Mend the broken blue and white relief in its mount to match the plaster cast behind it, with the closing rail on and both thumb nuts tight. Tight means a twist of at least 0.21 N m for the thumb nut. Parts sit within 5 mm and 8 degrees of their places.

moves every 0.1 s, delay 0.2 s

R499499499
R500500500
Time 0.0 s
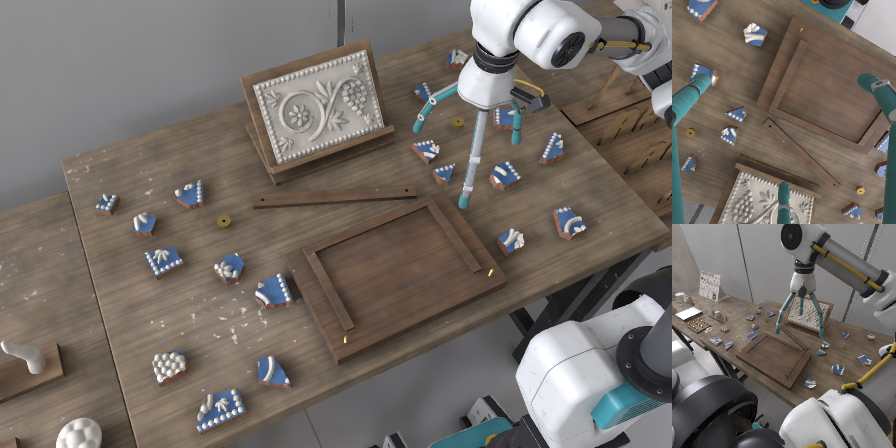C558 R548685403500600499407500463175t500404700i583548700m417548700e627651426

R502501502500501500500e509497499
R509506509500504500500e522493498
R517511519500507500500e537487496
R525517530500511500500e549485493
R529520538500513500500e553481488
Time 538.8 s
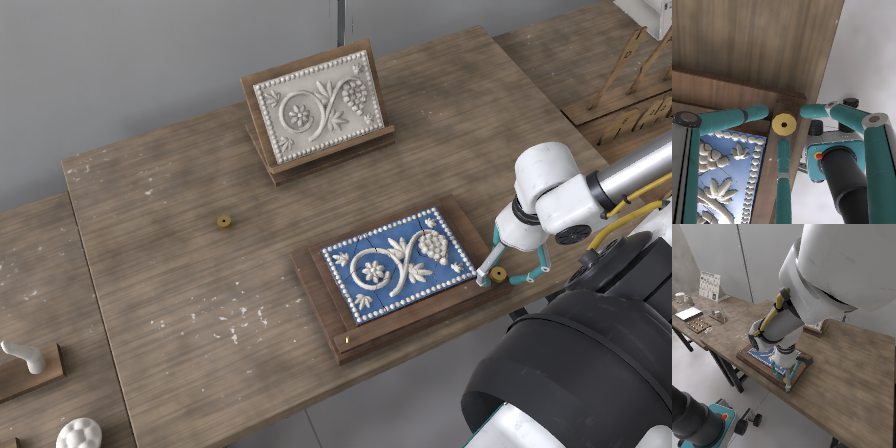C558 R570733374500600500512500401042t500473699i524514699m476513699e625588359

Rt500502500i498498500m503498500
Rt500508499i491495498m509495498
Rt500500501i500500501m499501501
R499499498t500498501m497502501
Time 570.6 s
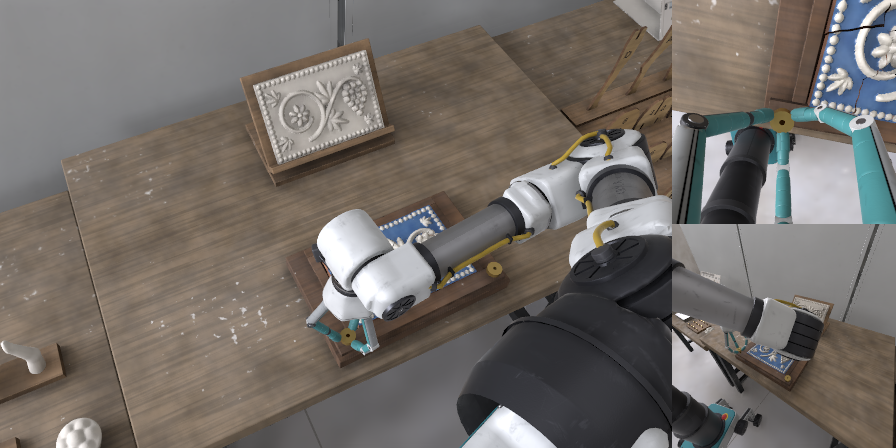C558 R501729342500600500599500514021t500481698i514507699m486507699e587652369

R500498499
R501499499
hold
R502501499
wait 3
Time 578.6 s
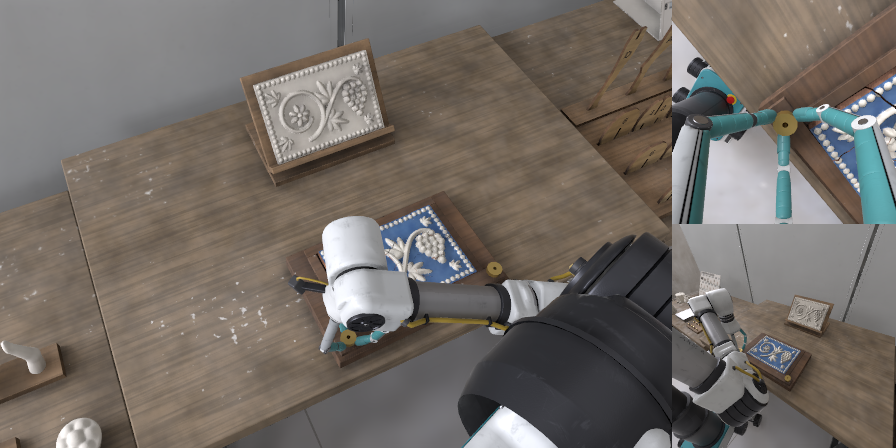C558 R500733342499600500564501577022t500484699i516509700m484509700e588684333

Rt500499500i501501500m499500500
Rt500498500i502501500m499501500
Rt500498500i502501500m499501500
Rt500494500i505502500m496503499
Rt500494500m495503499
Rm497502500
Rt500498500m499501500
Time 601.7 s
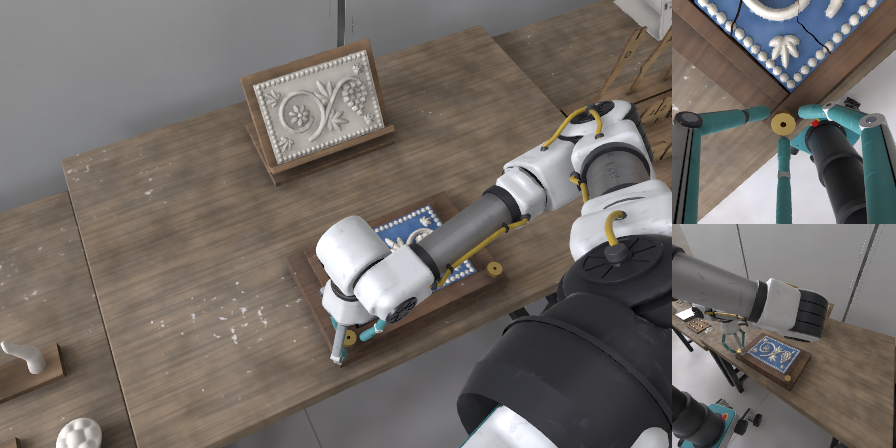C558 R501733342500600501572500431038t500475699i522513699m478513699e583644375

R500499499500437500500
R500499498500447500500
R500499498500459500500
R499498498500475500500
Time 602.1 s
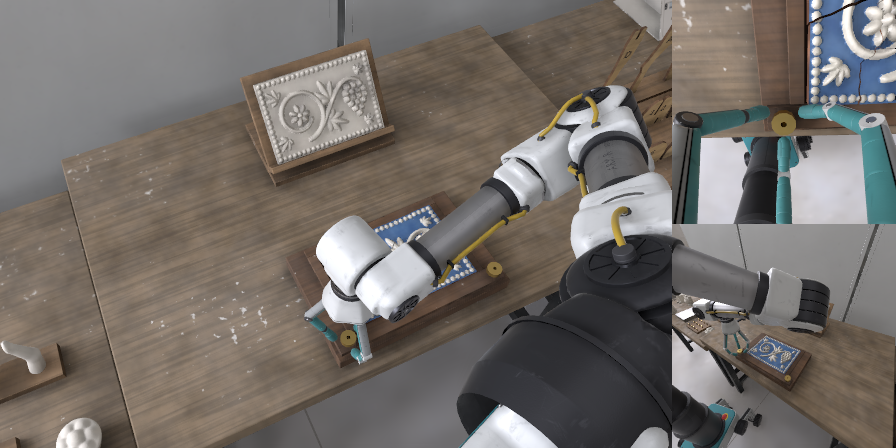C558 R501733342500600501600500500038t500475699i522513699m478513699e582640378

hold
hold
hold
hold
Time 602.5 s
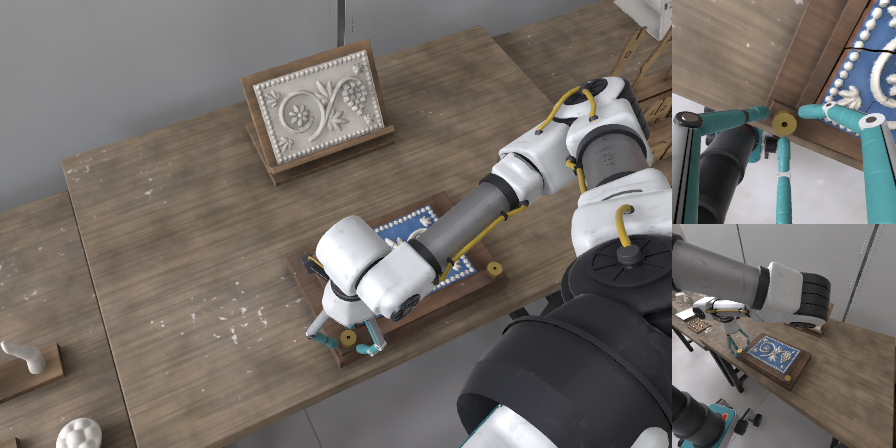C558 R501733342500600501593500537038t500475699i522513699m478513699e581638379

R501500499500497500500
R501500499500495500500t500501500i498498500m502499500
R501499499500495500500t500507500i496497500m504498500
Rt500509500
Rt500504500i496498500m504498500
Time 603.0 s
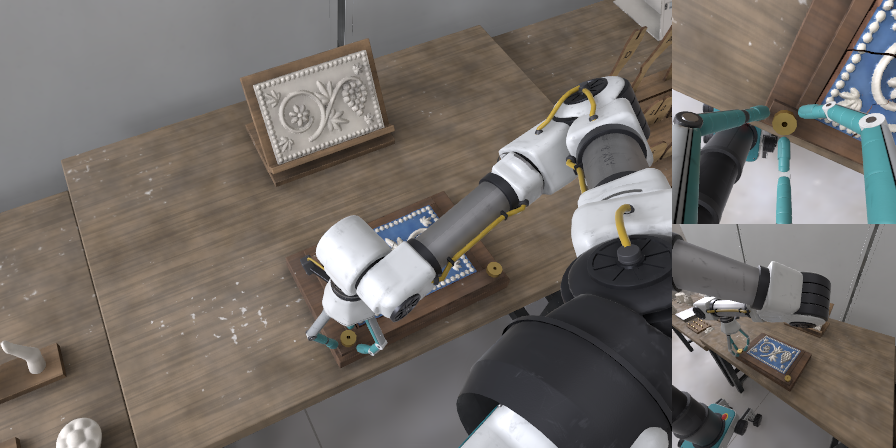C558 R501733342500600501592500540037t500475699i522513699m478513699e581638379

Rt500499500i496498500m504498500
Rt500498500m503498500
Rt500504499i496498498m503498499
Rt500509498i491495496m508495497
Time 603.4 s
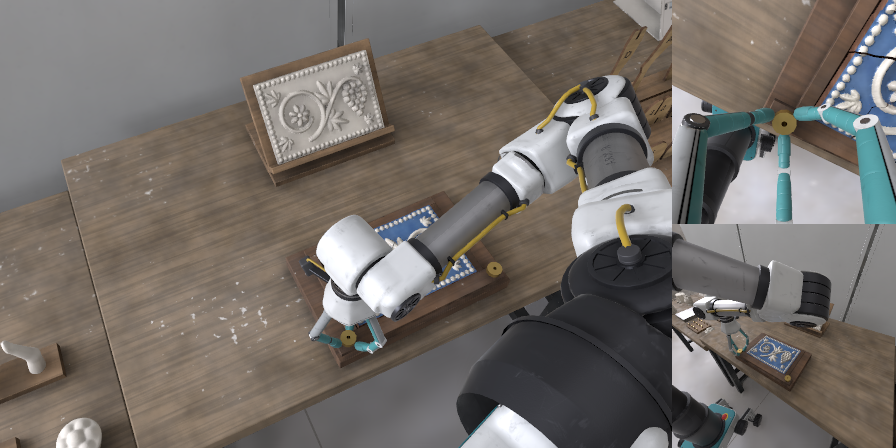C558 R501733342500600500591500542026t500481699i517510700m483510699e581638379

Rt500511497i488493495m511493495
Ri488493496m511494496
Ri488493496m511494496
hold
R500499499500502500500
R500499499500511500500m511495496
R500499499500523500500
R500499498500539500500
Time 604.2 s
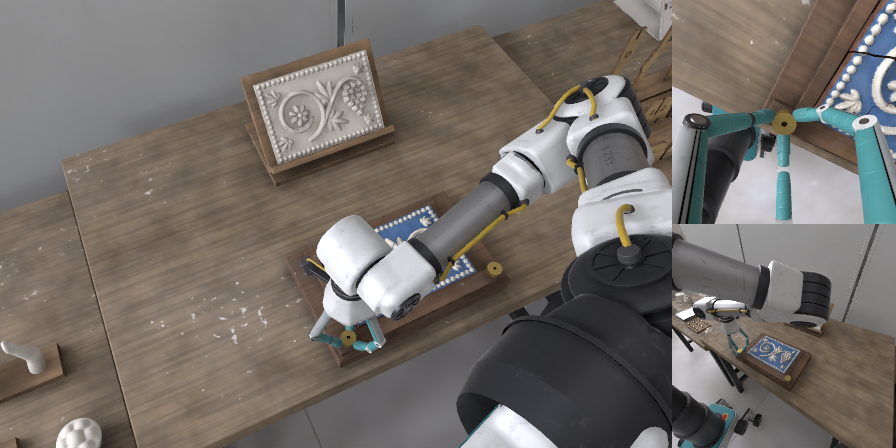C558 R501733342500600500591500541022t500483699i515509699m485508698e581638379

R500499498500553500500t500509497i486493495
R500499498500561500500t500510497m511493496
R500499499500564500500
R500499499500565500500i485493495m512493496
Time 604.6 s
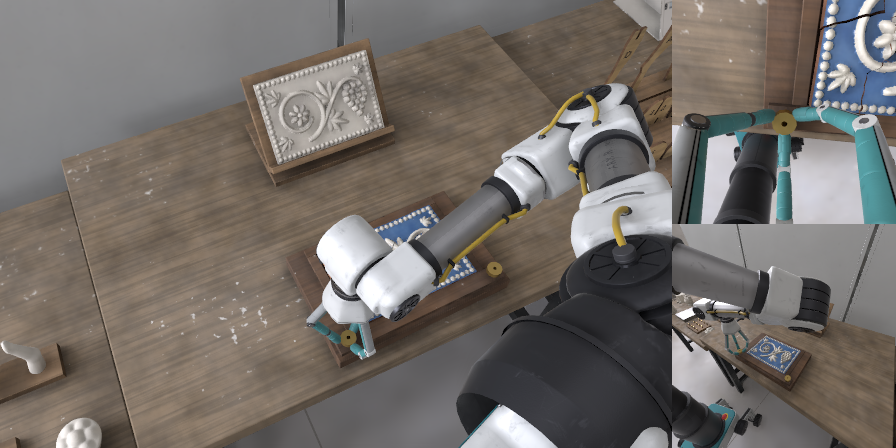C558 R501733342500600500600500494022t500483698i516508699m486509698e582640378

R500499499501565499500e506508494
R500499499500565499500
R500499499500565499500t500512496i483492494m515493495
R501499498500565500500
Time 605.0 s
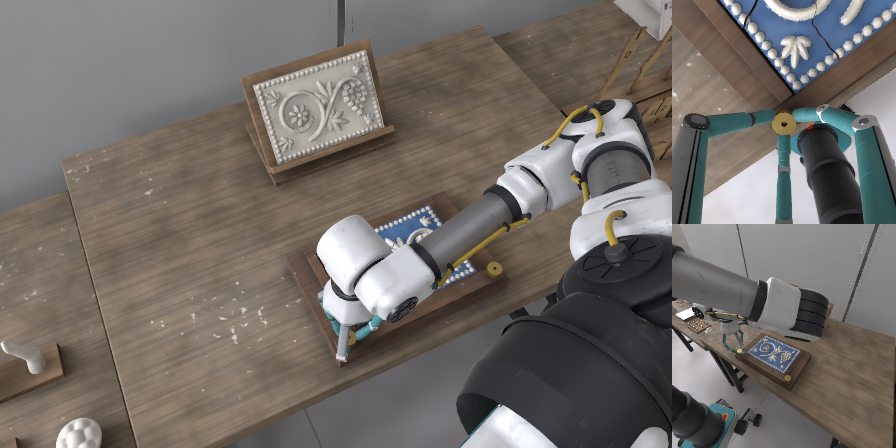C558 R501733342500600500568500426022t500483699i515509699m485509698e584644375

R501499498501565500500
R501499498501565500500
R501499498500565500500
R501499498500565500500
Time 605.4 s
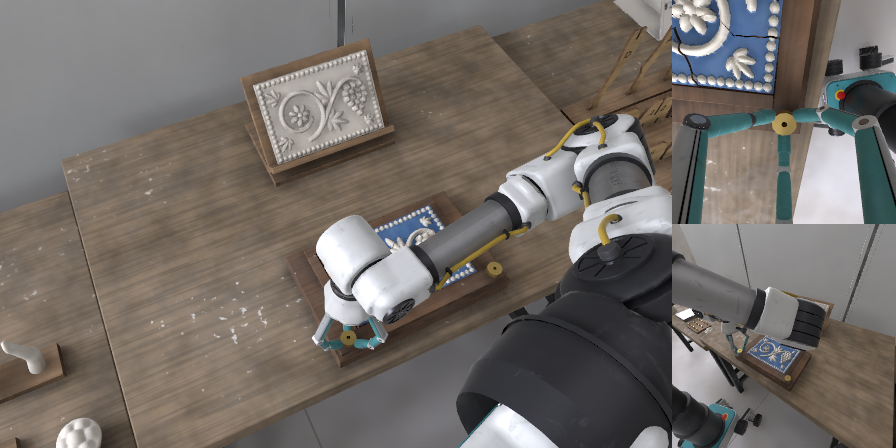C558 R501733342500600500497500400021t500483698i515509699m485509699e585648372

R500499498500564500500
R500499498500564500500
R500499498500565500500e506512490
R500499498500565500500
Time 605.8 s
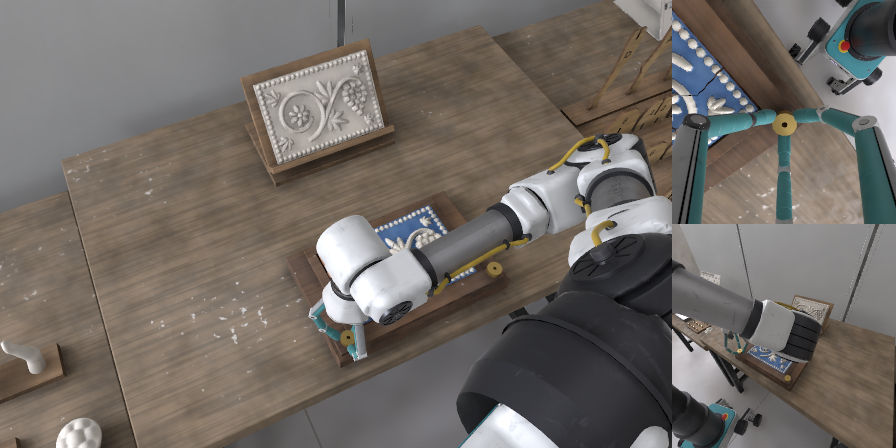C558 R501733341500600500428500431021t500483698i515509699m485509699e587653368

R500499497500565500500
R500499497500565500500
R500499497500565500500
R499499498500565500500
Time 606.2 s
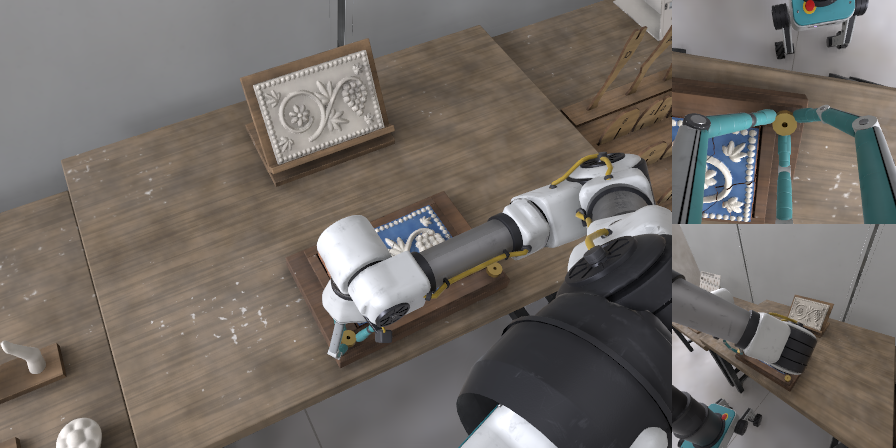C558 R501733342500600499400500501021t500484698i515509699m485509699e589658364

R499499498500565500500i484490494m516493494
R499499498500565500500
R499499498500565500500
R499499498500565500500e503519476
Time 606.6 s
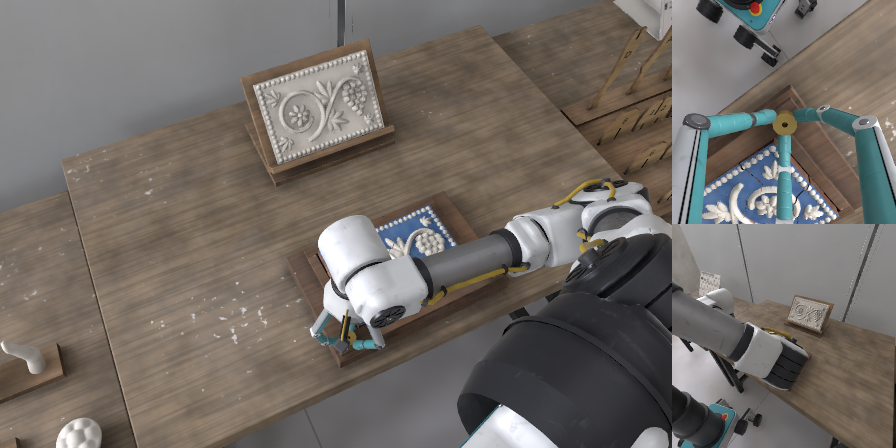C558 R501733342500600499429500571021t500484698i515509699m485509699e590664358

R499499498500565500500
R499499498501564500500i484492494
R500499498501563499500
R500499498501554499500
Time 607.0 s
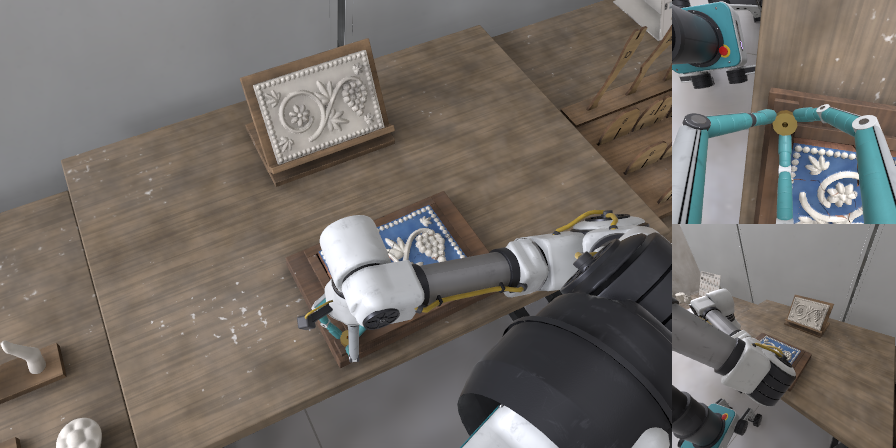C558 R501733342499600499499501600021t500484698i515509699m486510698e591672349

R500499499500542500500i482491494
R500499499500525500500
Rt500510497i483492494m514492495
hold
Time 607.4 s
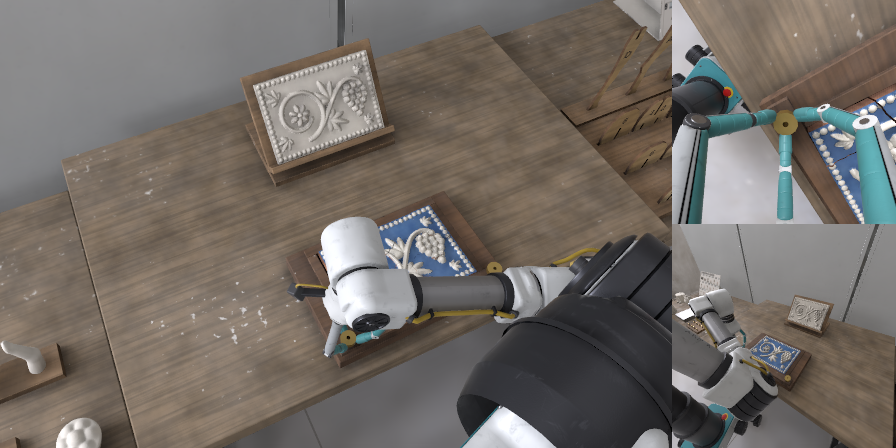C558 R501733342499600500557501582021t500484698i516509699m486510698e589680338

Ri482492493
hold
Rt500508498i486494495m511494496
Rt500503499i495498499m504498499
Rt500499500i501500500m500501500
Rt500499500i501501500m499501500
Rt500498500i501501500m498501500
Rt500498500i502501500m498501500
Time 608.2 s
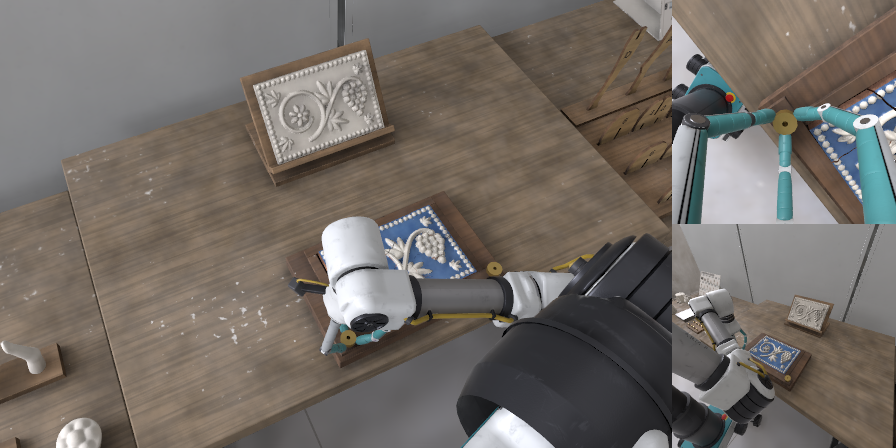C558 R501733342499600500561501579025t500482698i518510699m485510699e589681336

Rt500496500i503502500m497502500
Rt500497500m497502500
Rt500497500i502501500m497501500
Rt500498501i501501500m497501501
R500499499501499500500t500498501i501501500
R499499499501490500500t500498501m498500501
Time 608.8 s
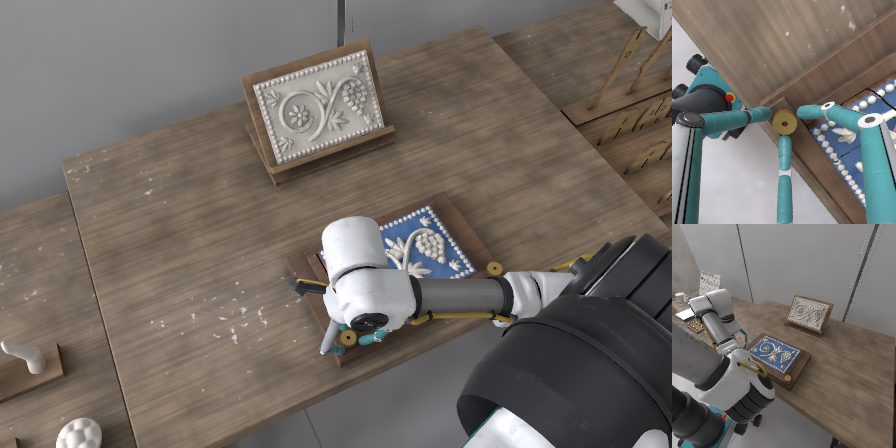C558 R501733342499600500561501579034t500477698i521512699m481512699e589681336

R499499499500477500500
R499499499500460500500e507479528
R500499499500448500500
R500499499500440500500
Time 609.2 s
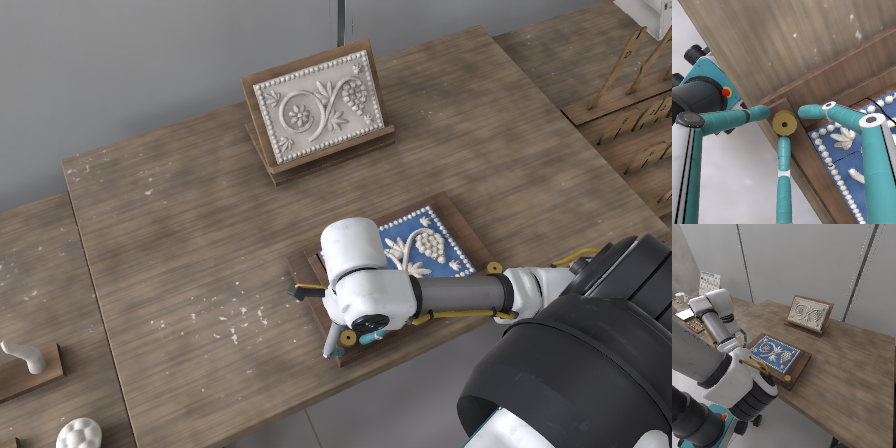C558 R500733342499600500548500588037t500475700i522513699m478513700e589680338

R500499499500437500500
R500499498499436500500
R500499499499436500500
R500499498499436500500
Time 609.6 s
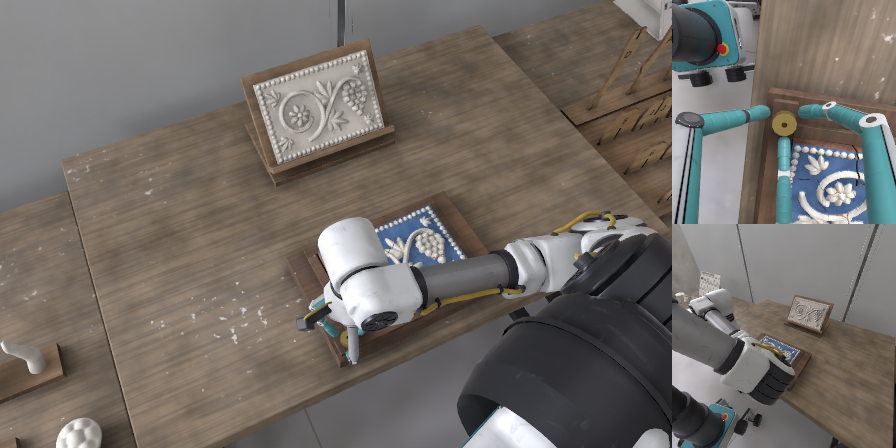C558 R500733342500600500480500598037t500475700i522513699m478513700e590672349

R500499498500436500500
R500499498500436500500
R500498498500436500500
R500499499499436500500
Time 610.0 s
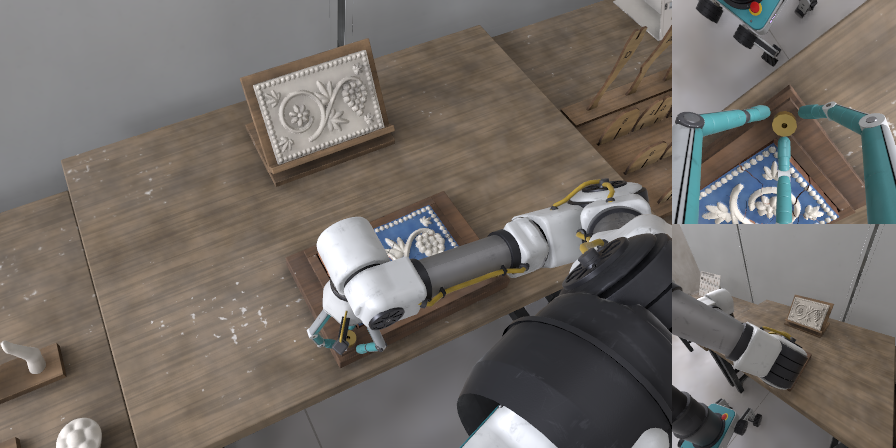C558 R500733341500600500417500556037t500475700i522513699m478512700e590664358

R500499499499436500500
R500499499500436500500
R500499499500436500500
R500499498500436500500
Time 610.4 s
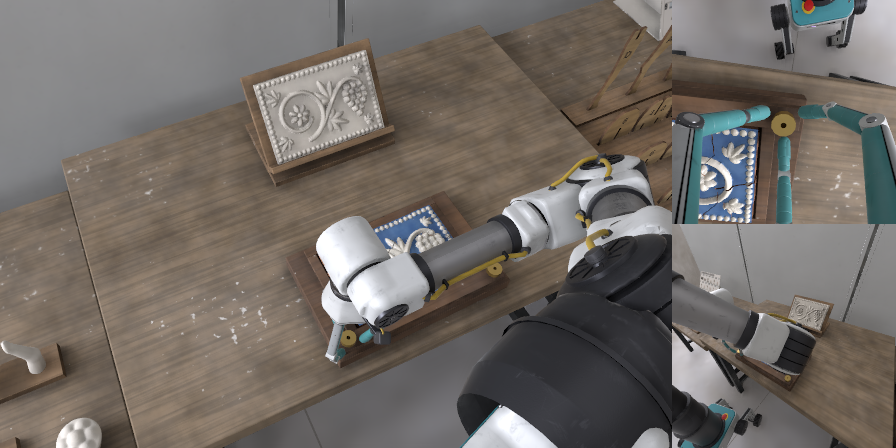C558 R501733341500600499401500483037t500475700i522513699m478512700e588658364

R500499499500436500500
R500499499500436500500
R500499499500436500500
R500499498500436500500
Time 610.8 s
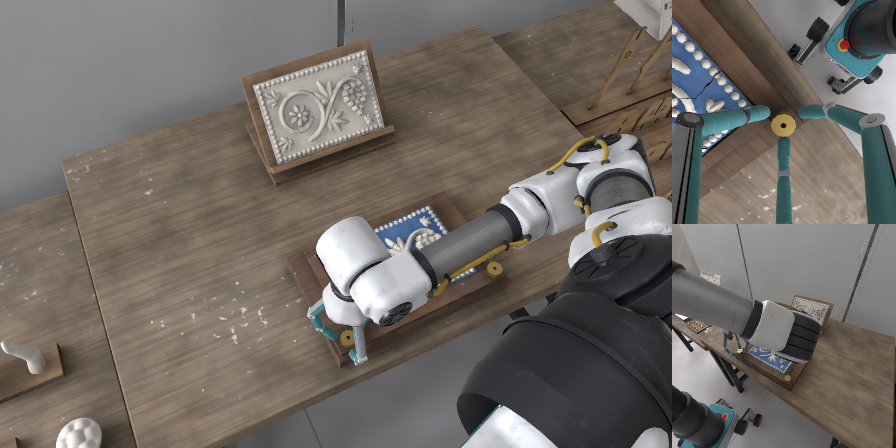C558 R501733341501600500441500420037t500475700i522513699m478512700e587653368

R500499498500436500500
R500499499500435500500
R500499499500435500500e497482511
R500499499500436500500
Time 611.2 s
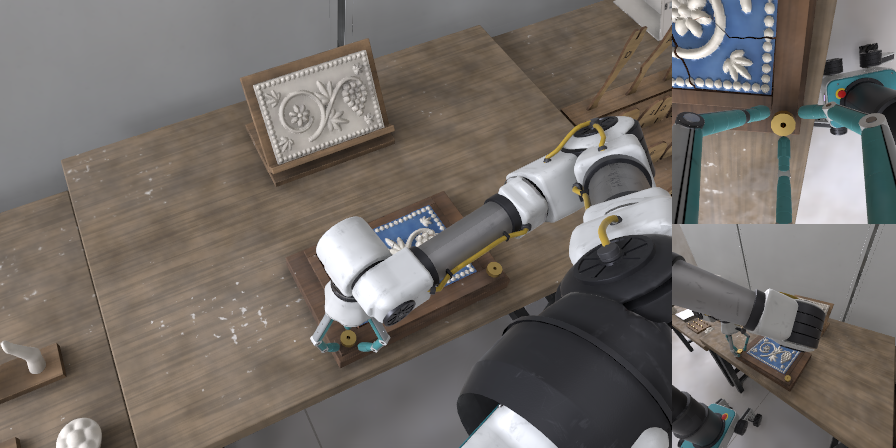C558 R501733341501600500513500401037t500475700i522513699m478512700e585648372

R500499499500436500500
R500499498500436500500
R500499498500436500500
R500499498500436500500
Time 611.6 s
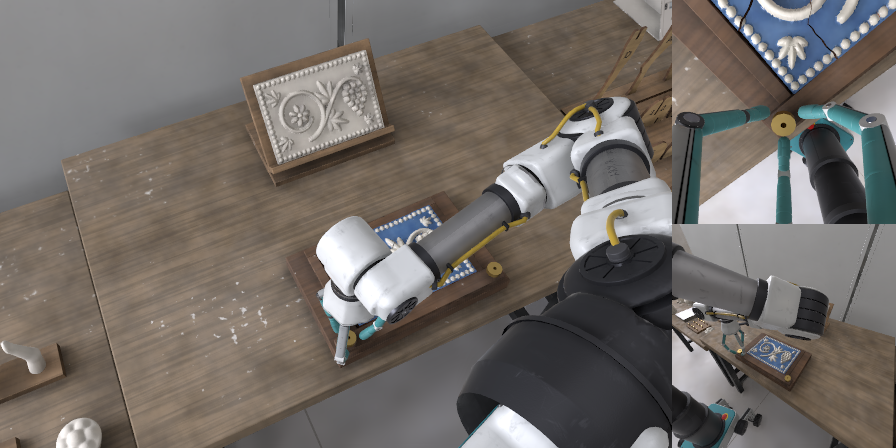C558 R501733342500600501578500438037t500475700i522513699m478512700e583643375

R500499499500438500500
R499498499500446500500
R499498499500458500500
R500499498500475500500
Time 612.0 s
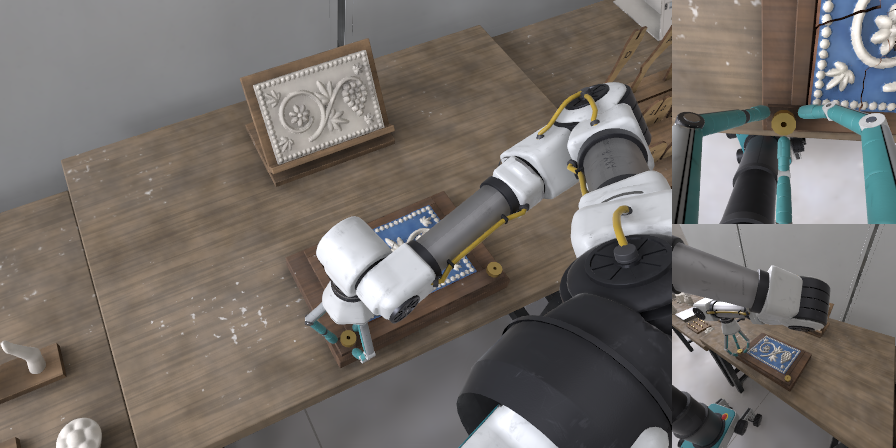C558 R501734342500600501600500509037t500475700i522513699m478512700e581640378

R500499498
hold
hold
R500499499500494500500
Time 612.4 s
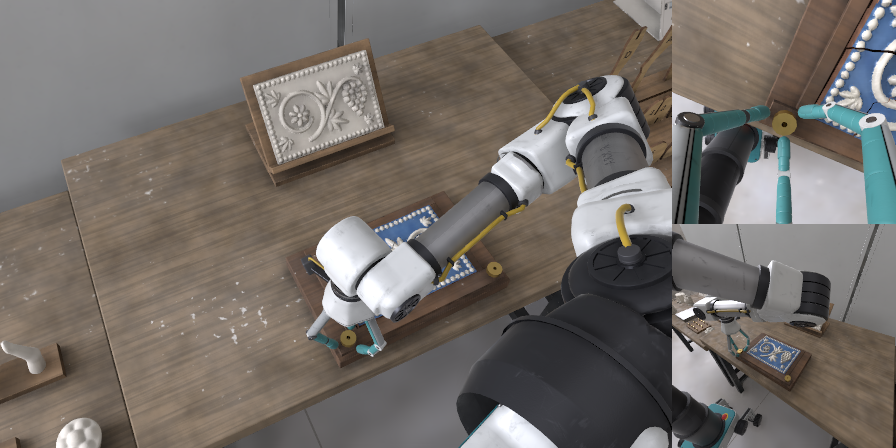C558 R501733342500600501593500537037t500475700i522513699m478512700e580638379

R500499499500489500500t500503500i498499500m503498500
R500499499500490500500t500505500i496498500m505497500
Rt500505500
Rt500505500i496498500m505497500
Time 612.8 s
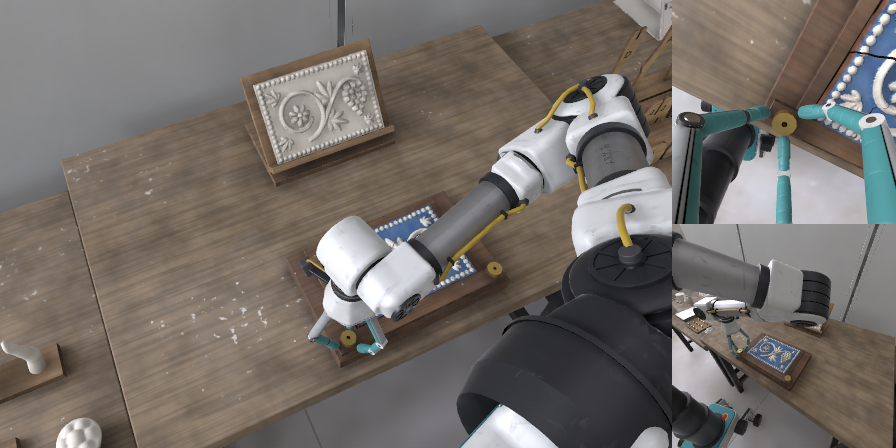C558 R501733342500600500590500544034t500477700i521512699m480512700e580637379

Rt500504500i497497500
Ri497497500
Rt500505498i494496498m507496497
Rt500511496i487493495m514492494
Rt500515494i482490492m520489491
Rm518489493
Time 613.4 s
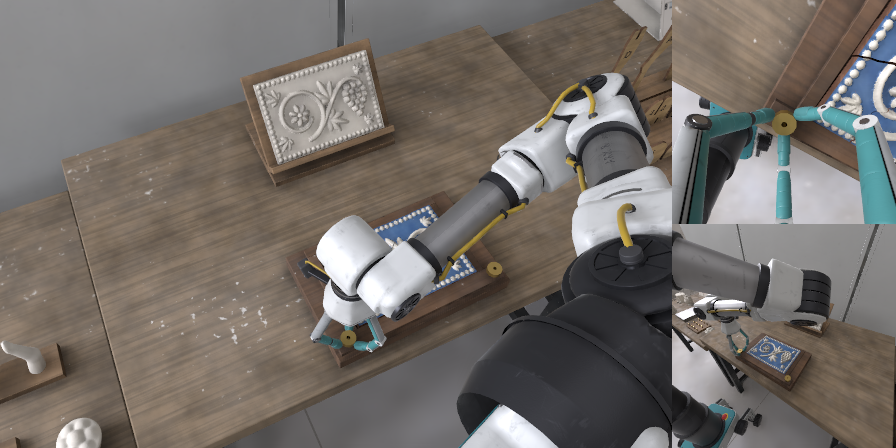C558 R501733342500600500589500546022t500483699i516510699m485508699e580637379

R500498498500501500500m518489493
R500498498500510500500i484489494
R500499498500522500500
R500499499500538500500
R500499499501551500500
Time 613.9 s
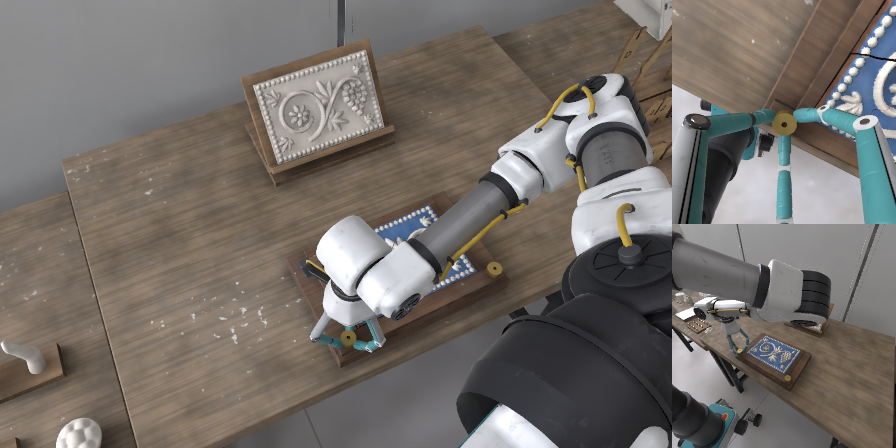C558 R501734342500600500591500541021t500483698i516509699m487509699e580637379

R500498499501559500500i482491493m516487493
R500498499501562500500
R500498499500562500500
R500498499500562500500
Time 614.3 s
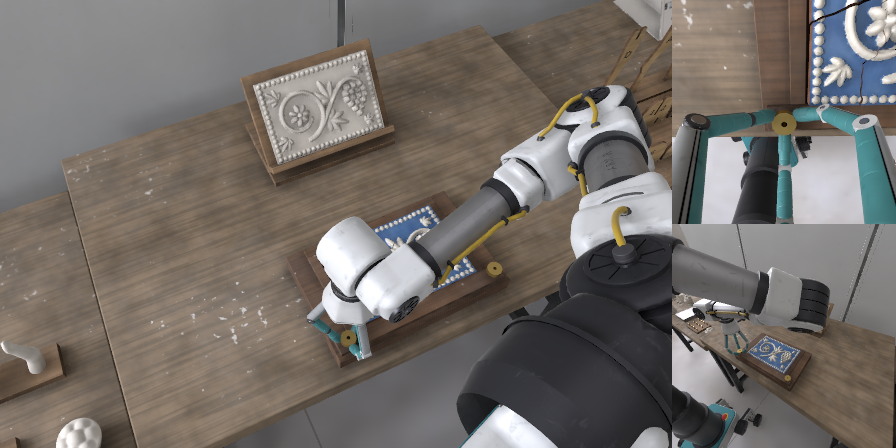C558 R501734342500600501599500483021t500483698i516509699m487509699e582640377

R500498499500562500500
R500498499500563500500e507507494
R500499499500563500500
R500499499500563500500
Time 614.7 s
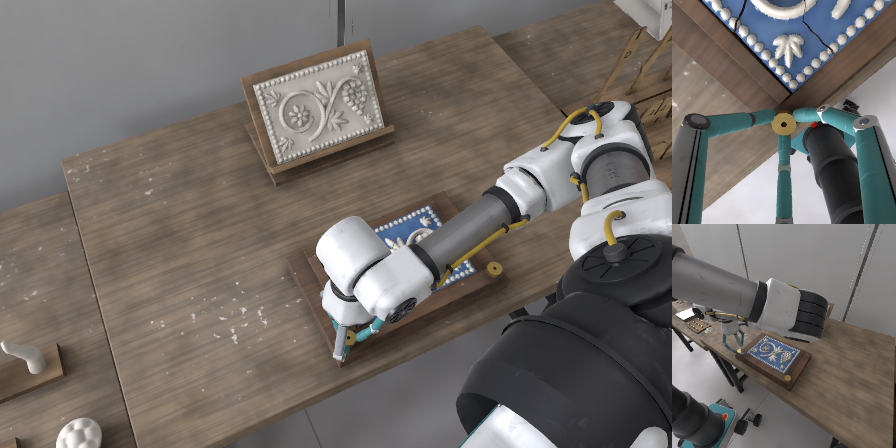C558 R501734342500600500561500421021t500483698i515509698m486508699e584644375

R501498499500563500500t500514496m516487493
R501498499501561499500
R501498499501552499500
R500499498500540499500
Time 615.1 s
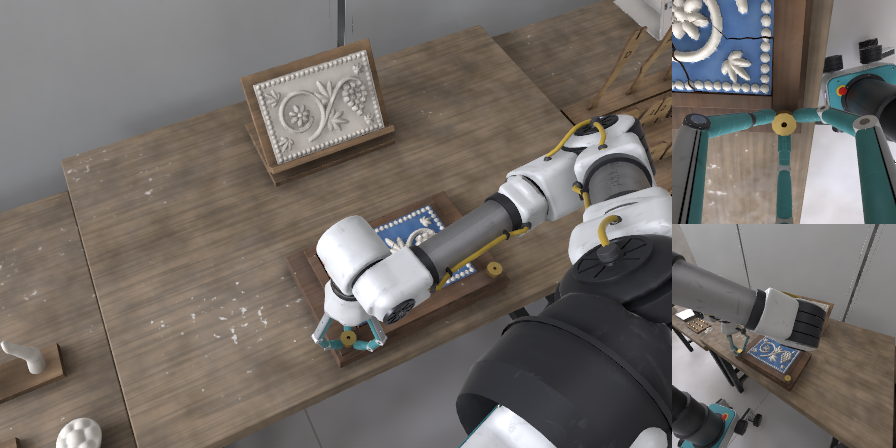C558 R501734341500600500490500400021t500483699i515510698m486508699e586648372

R501498499500524500500
hold
hold
hold
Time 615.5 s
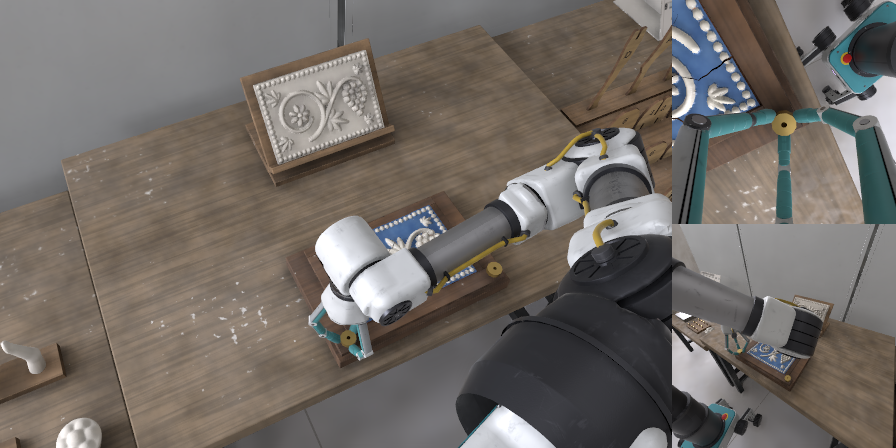C558 R501734341501600500448500414021t500483699i515510698m486509699e586652370

hold
R500498498500512500500i484489494m517486493
R500498498500524500500
R501498498500534500500
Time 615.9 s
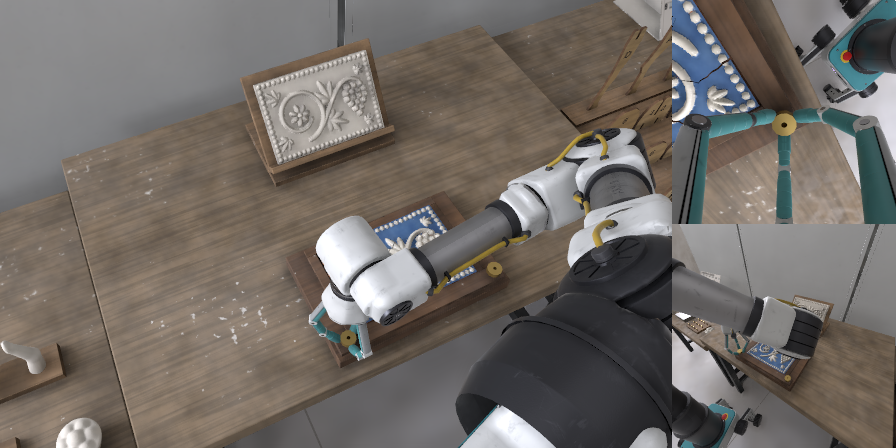C558 R501734341501600500447500415021t500483699i515510698m486509699e587652370

R501498498500534500500
R501498498500524500500
Rm516485492
hold
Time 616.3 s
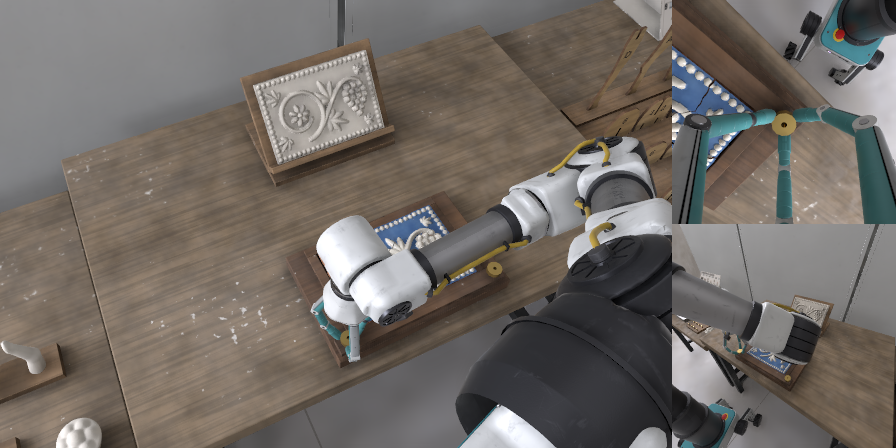C558 R501733341500600499420500440021t500483699i515509699m486509699e588654368

R501499498500501499500
hold
hold
R501499497500512500500
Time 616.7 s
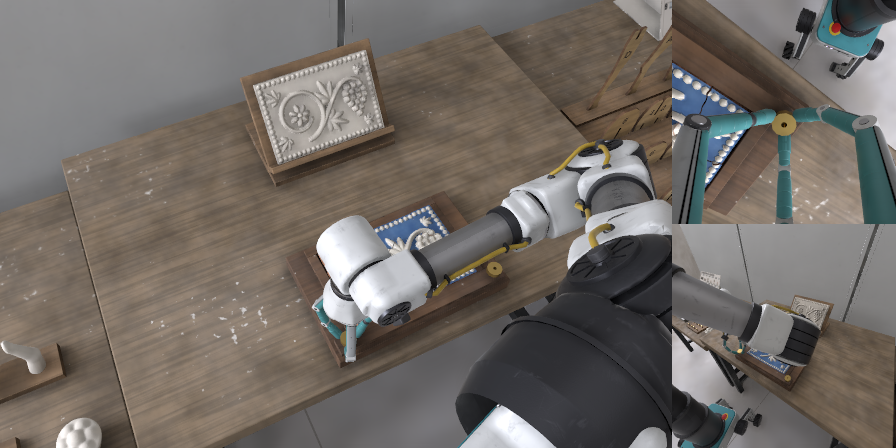C558 R501734341500600499416500446021t500483699i515509699m486509699e588654367

R501499497500524500500
R501499497500533500500i483491493m515484492
R501499498500533500500
R501499497500524500500
